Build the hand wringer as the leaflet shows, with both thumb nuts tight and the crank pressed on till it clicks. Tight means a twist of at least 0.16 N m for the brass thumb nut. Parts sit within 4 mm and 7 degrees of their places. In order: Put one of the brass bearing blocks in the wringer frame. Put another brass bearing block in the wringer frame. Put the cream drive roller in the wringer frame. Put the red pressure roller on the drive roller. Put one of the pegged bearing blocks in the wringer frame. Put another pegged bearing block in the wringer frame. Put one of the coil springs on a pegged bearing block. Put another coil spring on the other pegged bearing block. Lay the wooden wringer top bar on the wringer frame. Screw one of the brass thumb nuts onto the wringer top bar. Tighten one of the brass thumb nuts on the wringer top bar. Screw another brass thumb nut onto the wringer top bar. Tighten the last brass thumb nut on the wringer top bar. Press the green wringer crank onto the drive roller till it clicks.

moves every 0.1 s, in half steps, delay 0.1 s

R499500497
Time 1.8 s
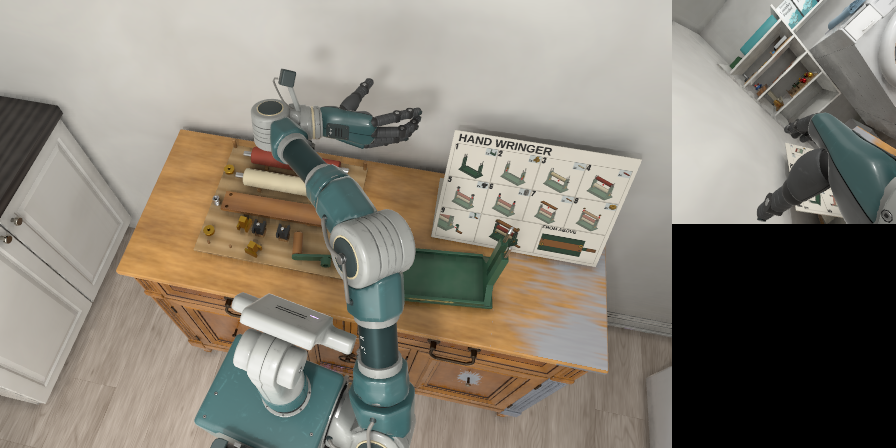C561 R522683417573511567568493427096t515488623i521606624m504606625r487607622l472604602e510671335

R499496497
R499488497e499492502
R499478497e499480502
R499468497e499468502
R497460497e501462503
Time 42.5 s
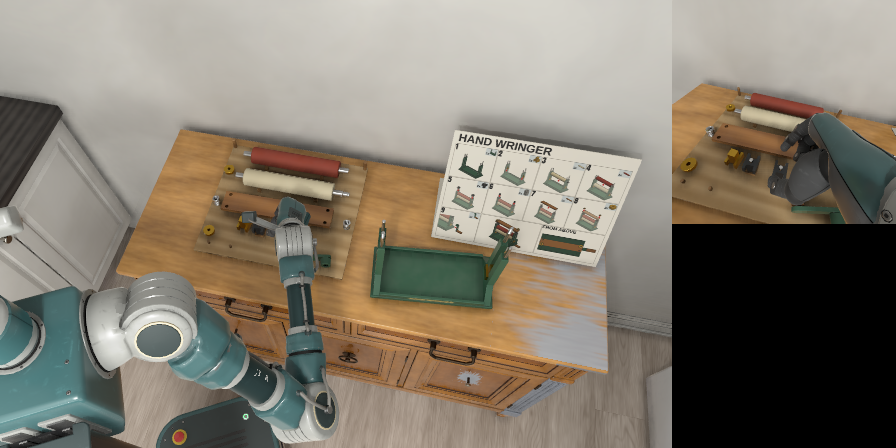C561 R455779410453587516526496597023t515520624i515573626m506544574r490540566l479539559e483747297

R431554567495464509500
R439550556497468510500
R452542542500476508500
R468530524500484506500
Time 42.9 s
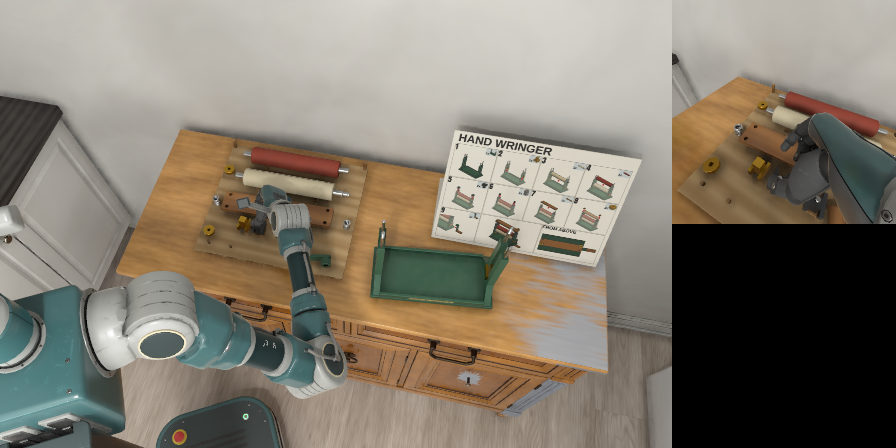C561 R443790422446584503504499600023t515520624i515573626m506544574r490540566l479539559e485747314

hold
hold
hold
hold
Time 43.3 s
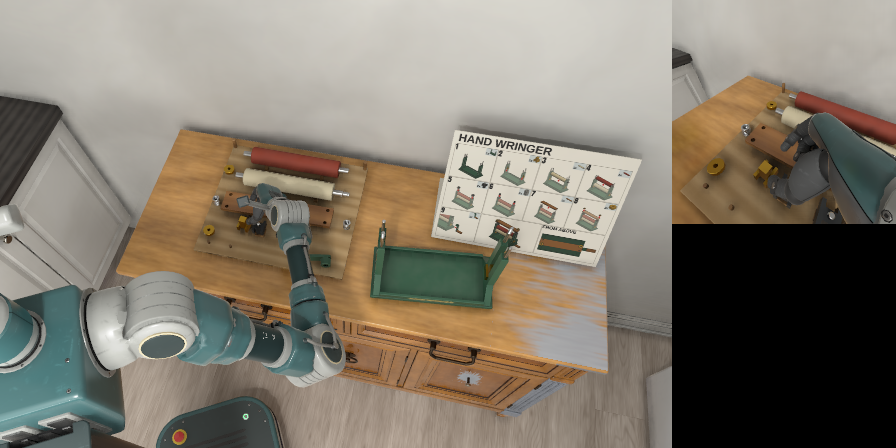C561 R441791423445584501501499600023t515520624i515573626m506544574r490540566l479539559e484747317

R496500499
hold
R492506498t500504501i500496500
R489518496t501507499i501492498m500500499r500500499
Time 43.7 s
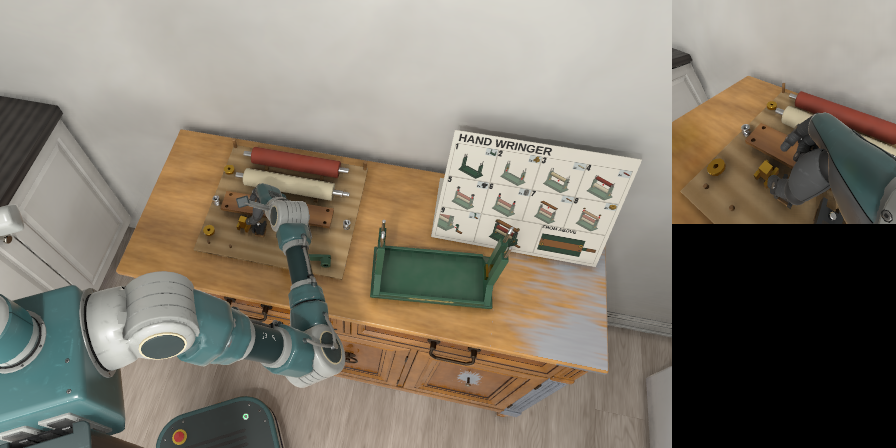C561 R440792423445584501501499600022t515521624i515572626m506544574r490540566l479539559e484748317

R480532496t500501500i500497500m500500501r499500500
R474540496t500504499i500495499m499500500r499500500
R473538498t501512497i501488497m500500498r500500498l500501498
R478530497t500501500i500498500m500501500r501500500l500501500
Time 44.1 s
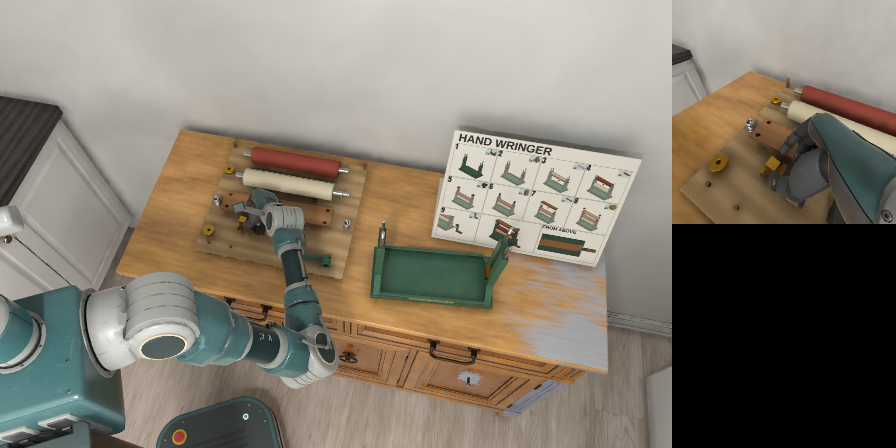C561 R436799423445584501501500600010t515528623i516564624m506543573r490540565l479539559e480750317

R486518498t500496501i499506501m500500501l500500501
R493510496t499492502i499509502
Rt499496501
Rt500499500i500501500
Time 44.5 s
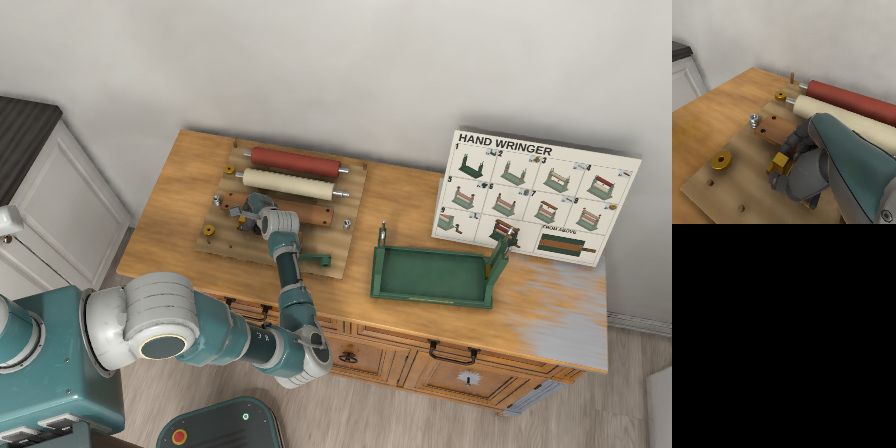C561 R434802423445584501501499600017t515524624i516569625m506543574r490540566l478539560e478751317

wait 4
R501498496
hold
hold
hold
R499498497500502500500t500502500i499498500
Rt500504500i499496500
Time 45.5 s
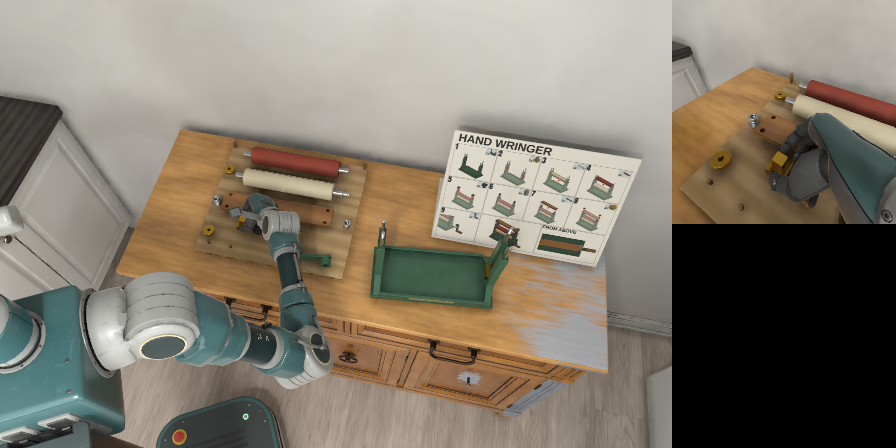C561 R435802422445584501501499600017t515524624i516569625m506543574r490540566l478539560e479751317

Rt500504500
Rt500504500i500495500
Rt500504500i501495500
Ri501495500
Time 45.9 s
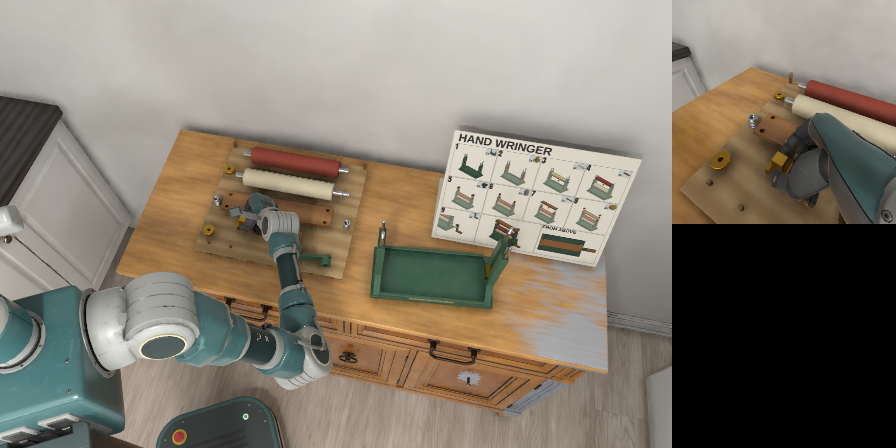C561 R435802422445584501502499600010t515529624i515564625m506543574r490540566l478539560e478751317

Rt500503500i500499500
Rt500503500i500501500
Rt500504500
Rt500501500i500498500
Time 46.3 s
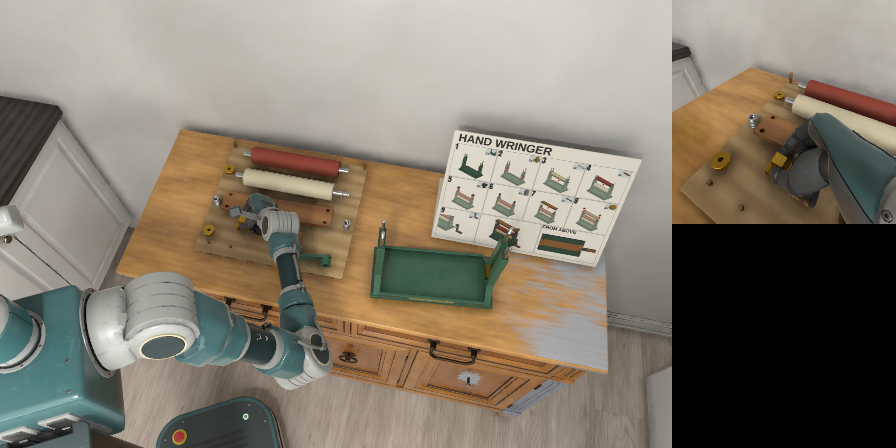C561 R435802422445584501502500600006t515532624i516563626m506543574r490540566l478539560e478751317

Rt500504498i500493498m500500499r500500499l501500499
R499492497501496498500t500508497i501489497m500500497r500500497l501500497
R495476496499490497500t501510497i502488497
R487468494498480499500i502490497m500500497r500500497l501500497
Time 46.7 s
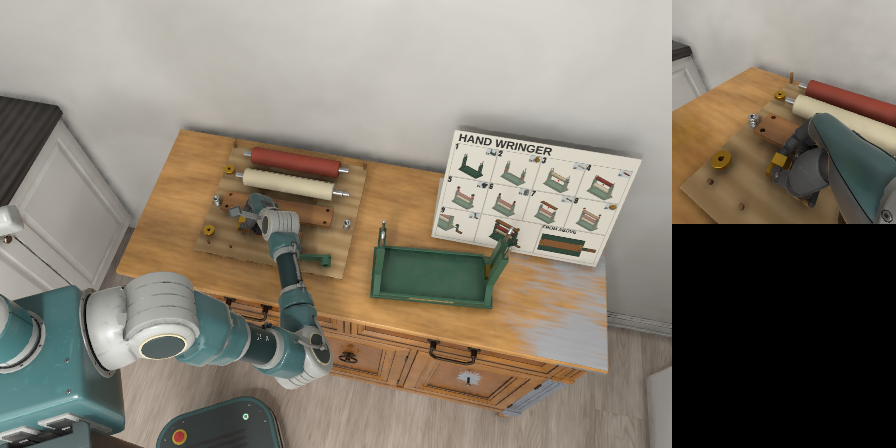C561 R434800422446584500499500600004t514533624i516560625m506544572r491540563l479539557e480750318

R479472487498470499500t502511497m500500497r500500497l501500497
R470484480498462499500i501490497m500500497
R467490479498460499500m500500497r499500497l500500498
R467498479499458502500m500500497r499500497l500500498
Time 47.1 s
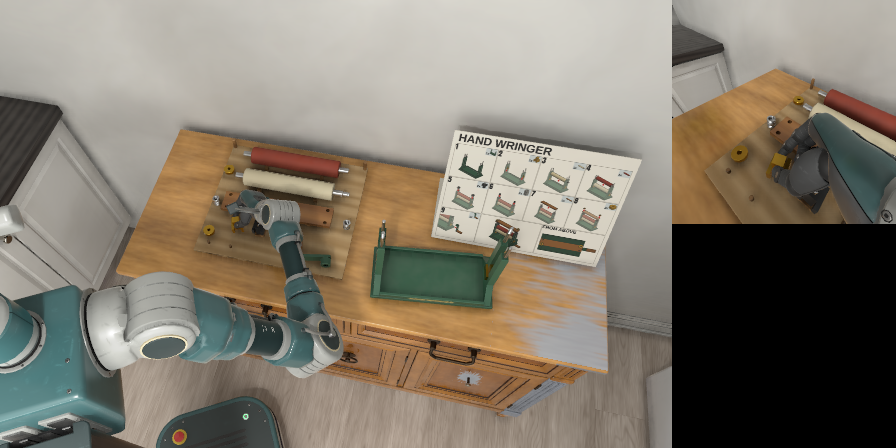C561 R430797419448584486476501597003t514534624i516560625m506544568r491540560l479539554e484747323

R467506477501458503500
R474516482503464503500m500500497r500501498l500501498
R483524486502476501500
R494524494502488501500t503510497m500500497
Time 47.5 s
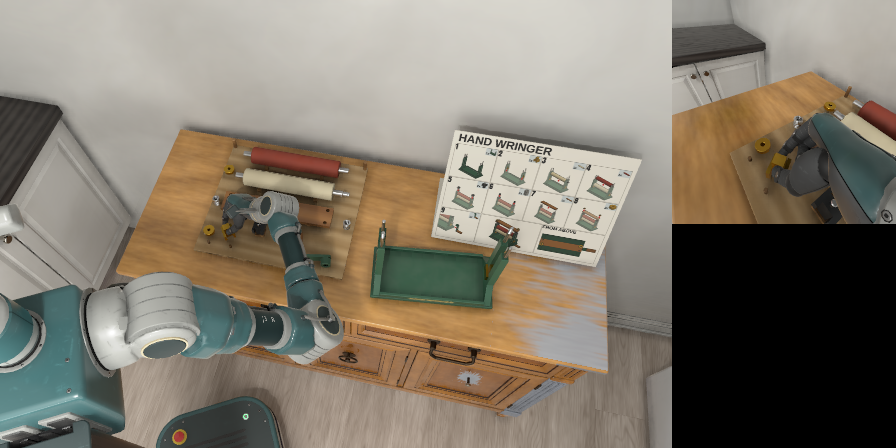C561 R425800416452584475453500588003t514534624i516560625m506544565r490540557l479540552e483747329

hold
R499502497m500501498r500501499l500501499
hold
hold
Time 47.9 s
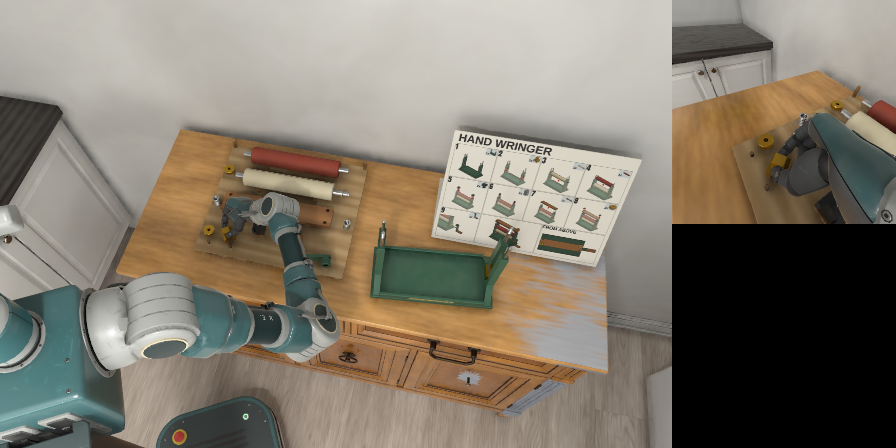C561 R424802415452584474452499588004t515534624i516560625m506545563r490541556l478541551e482747329

Rt501508498i501492498r500501500l500501500
Rt500503499i500497499r499500500l500500501
Rt500499500i500501500r500499500
Rt500499500r500499500l500499500
Rt501498500i500502500
Rt500498500i499502500
Rt500494500i499506500m500500502r500500501l501500501
Rt500490500i500511500m500498504r500500504l501499504
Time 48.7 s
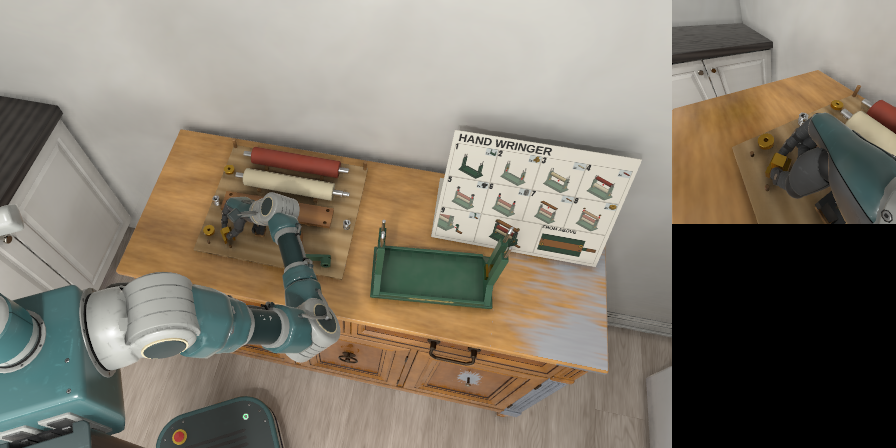C561 R424802415452584474452499588010t515529624i515564626m506545563r490541557l478541552e482747329

Rm500499507r500500507l501499503
Rm500500504l500499505
Rm500500506r500500504
Rm500500505l500500504e512492508
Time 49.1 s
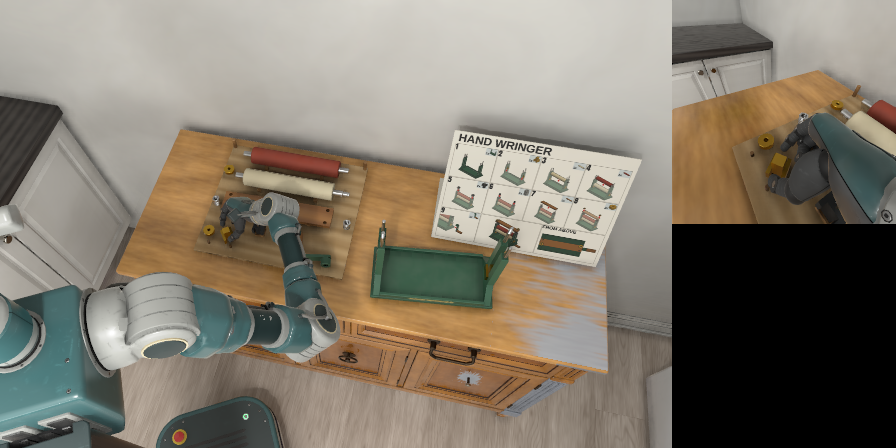C561 R424802415452584474452499588022t515521624i515573626m506544570r490540564l478539557e482747329

Rr500500502l501500502e534472519
Rm500500502e549452530
Re551444537
R499500497e545444537
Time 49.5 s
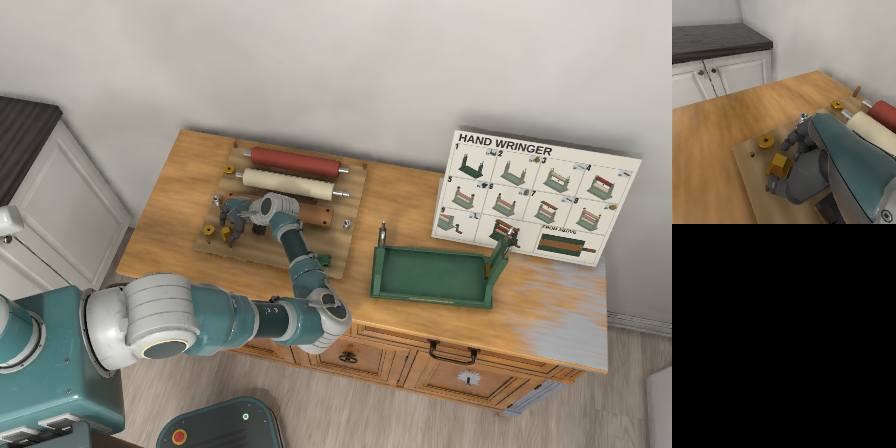C561 R424802415452584474452499588023t515521624i515574626m506543574r490540565l479539559e490739334

Re538448539
Re532448539
R499498496e526452537
R499498496499500502500e520454536
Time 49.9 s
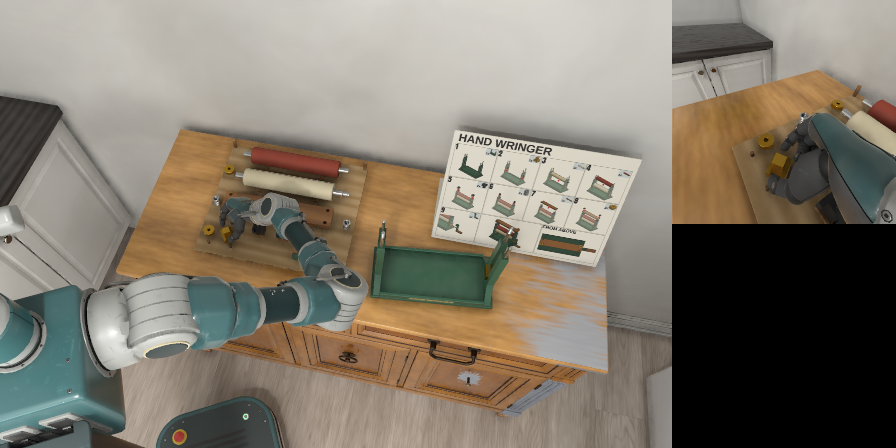C561 R424802415452584475452499588023t515521624i515574626m506543574r490540566l479539559e497729342

Re515458534
Re510460535
Re507464531
Re504470528
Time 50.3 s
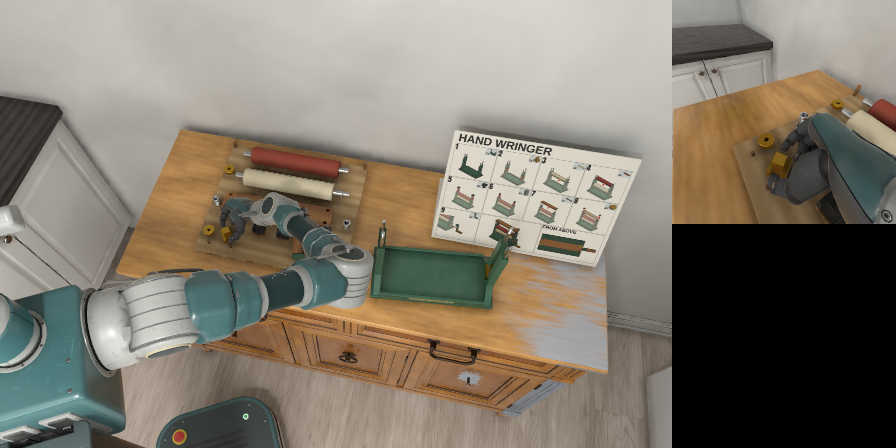C561 R425802415452584474452499588023t515521624i515574626m506543574r490540566l479539559e500720348

Re502470528
Re502470528
Re501472523
Re499476523
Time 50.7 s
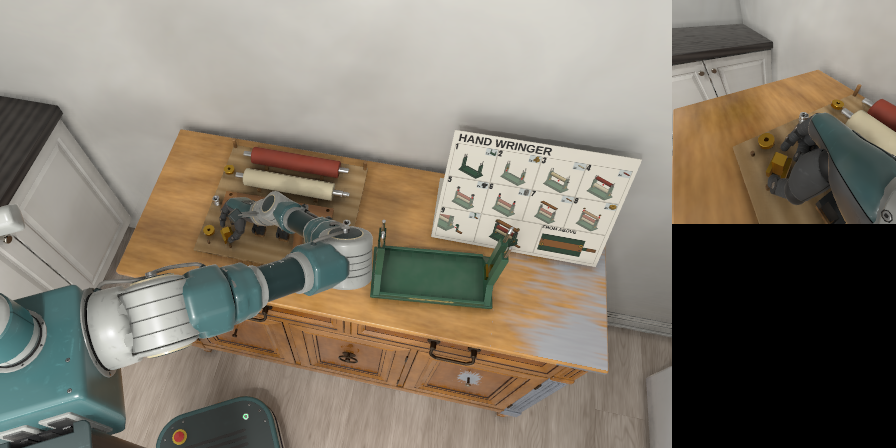C561 R425802415452584474452499588023t515521624i515574626m506543574r490540566l479539559e500714354

R499498496499510502500
R500498494501526504500
R501500490502536507500
R500498492504540508500
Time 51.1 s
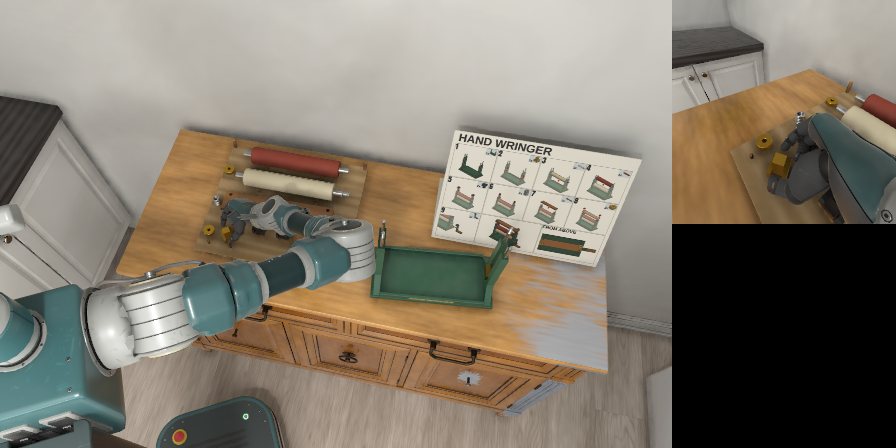C561 R425802415447583482465498594023t515521624i515574626m506543574r490540566l479539559e502712353

R498500493502540507500
R498500493502540507500
R496500492504538508500
R497500491504538508500
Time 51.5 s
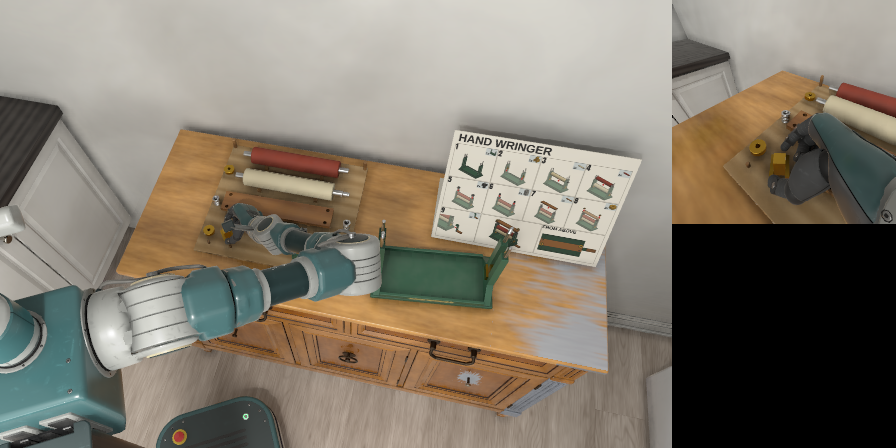C561 R425802415440580499492495600023t515521624i515574626m506543574r490540566l479539559e504715347

R496500492502538507500
R498502493502540507500e497528468
R498502493502540507500l500500501
R497500491504540508500
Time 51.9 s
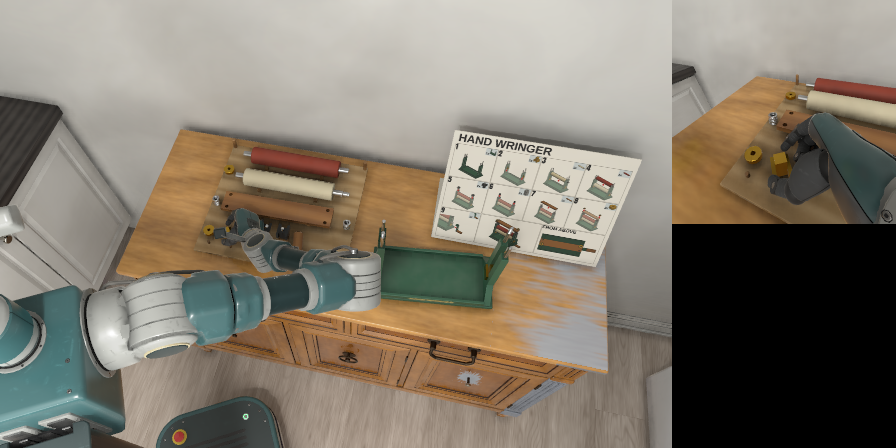C561 R425802414438577517519494598023t515521624i515574626m506543574r490540566l479539559e503720341

R496500492504540508500
R496502492504540508500
R496500492502538507500
R496500492502538507500
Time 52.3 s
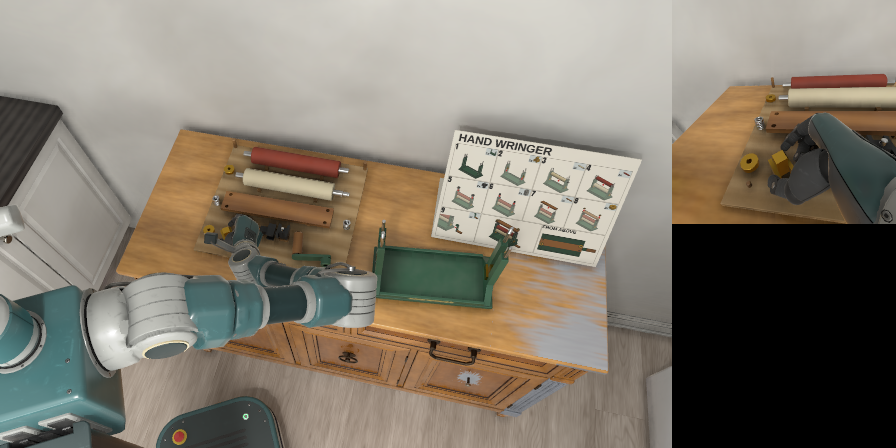C561 R425802413441573535545493589023t515521624i515574626m506543574r490540566l479539560e501727336

R496500492504538508500
R494500494504538508500
R494500494504540508500
R494500494502540507500
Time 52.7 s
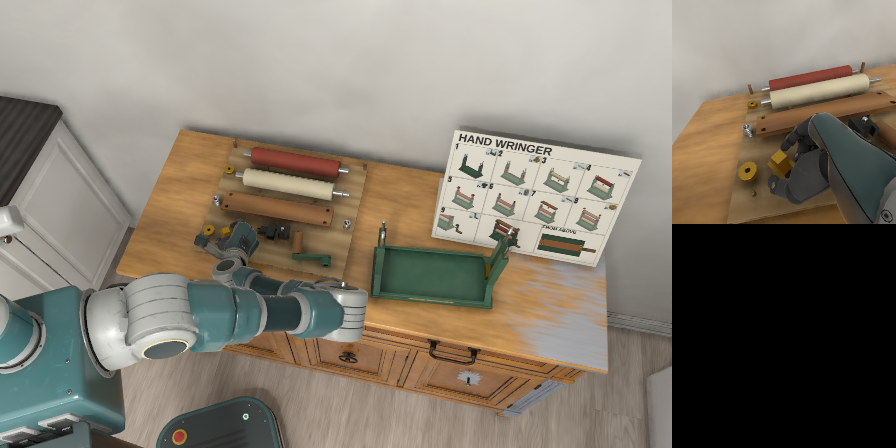C561 R424802413449569551567495574023t515521624i515574626m506543574r490540566l479539560e495735332

R495502494502540507500
R495500494502538507500
R495502494502538507500
R495502494502538507500
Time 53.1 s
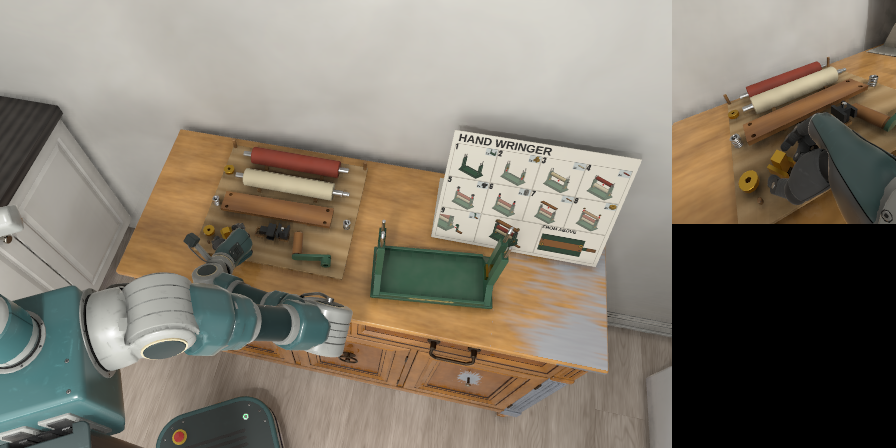C561 R424802413461566564584498554023t515521624i515574626m506543574r490540566l479539560e487744328

R498512493503530505500
R499526489501518503500
R503526490
R500512494500502500500
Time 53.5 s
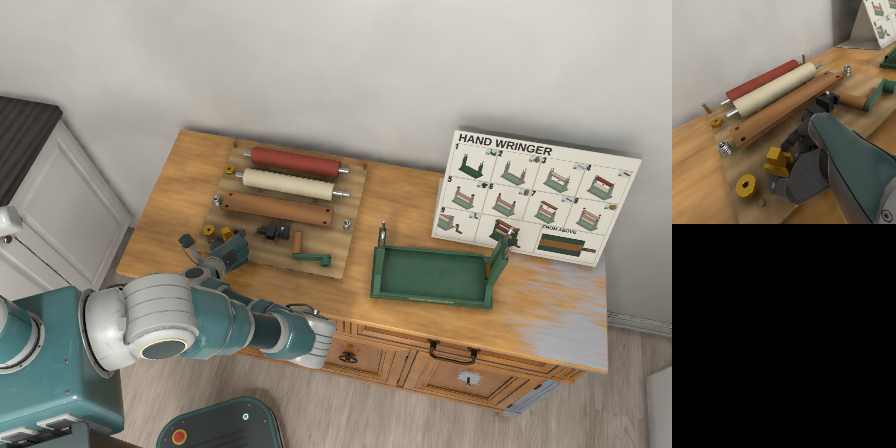C561 R425807411469565570591500541023t515521624i515574626m506543574r490540566l479539560e481749325

hold
R499498497
hold
Rt500503501i500496500
Rt500504501i500494500
Rt500504500
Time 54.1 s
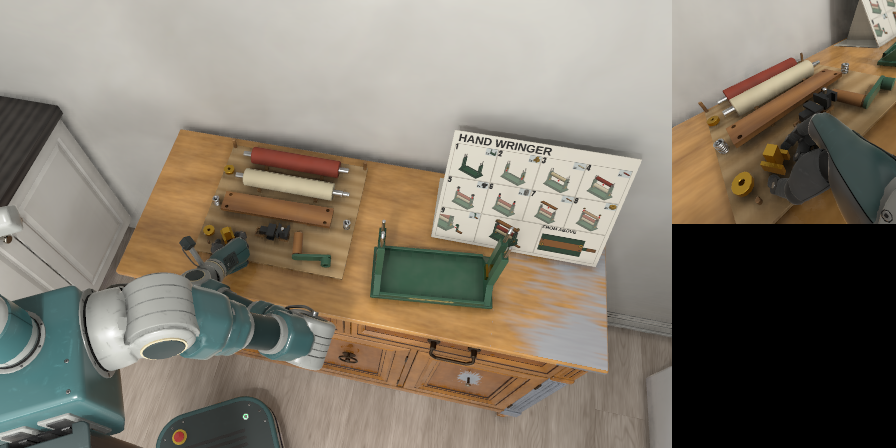C561 R425807411469565570591500541021t515522625i515572626m506543574r490540566l479539560e481749325

Rt500506500
Rt500506500i500500499
hold
Rt501507498i501491498l500500499
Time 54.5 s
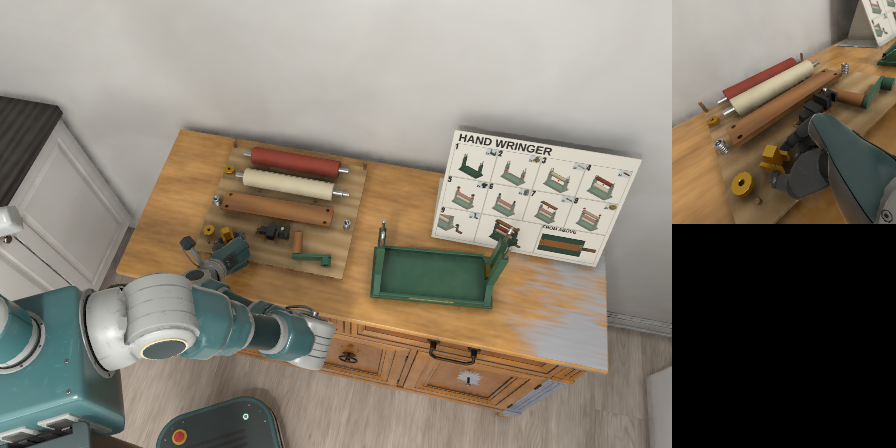C561 R425807411469565570591500541014t515528625i515570625m506543574r490540566l479539560e481749325

Rt502517494i503478494m500500497r500500497l500500497
Rt503528489i505469489
Rt503530488i505470488m500500497r500500497l501500497
Rm500500497r500500497l501501497
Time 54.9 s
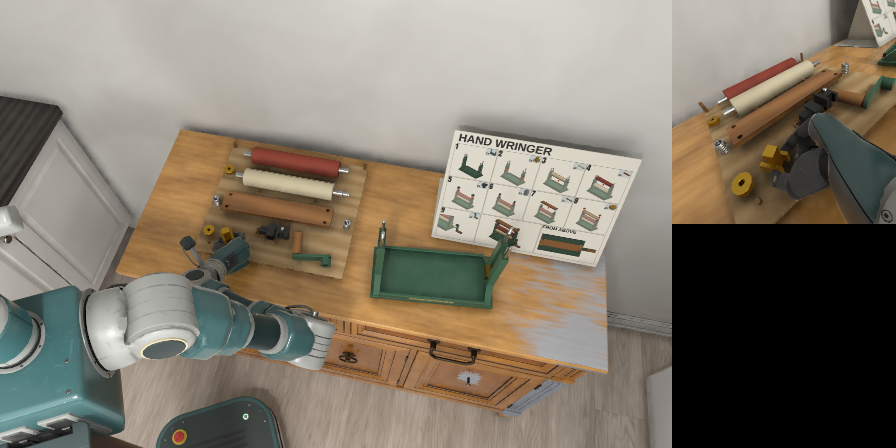C561 R425807411469565570591500541011t515528624i515566625m507543571r490540563l479539557e481749325

Rm500500497
R499486497502500501500m500500497r500500497l500500498
R499466497m500500497r500500497l500500498
R502450501513498506500
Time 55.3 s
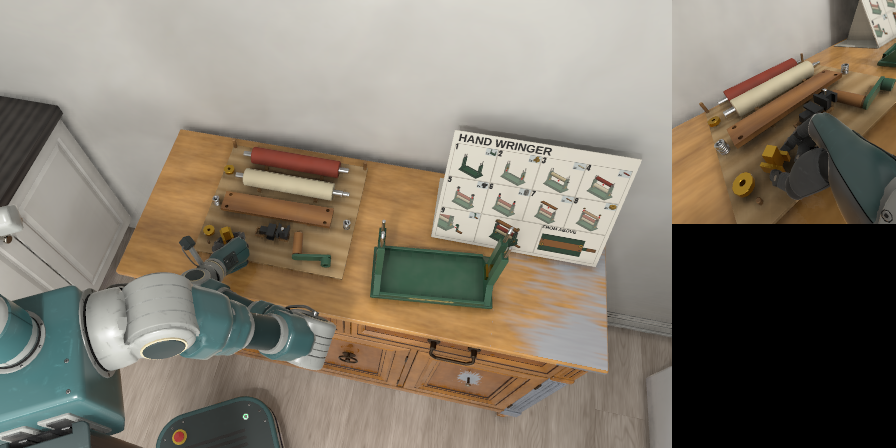C561 R425804411469564570591500541011t515529624i515566625m507543567r491540559l479540554e482748325

R508444502524496511500m500500497r499501498l500501498e530478497
R510446503531494514500e533476494
R511448504534494513500
R506464502524496510500m500501498r500501499l500501499
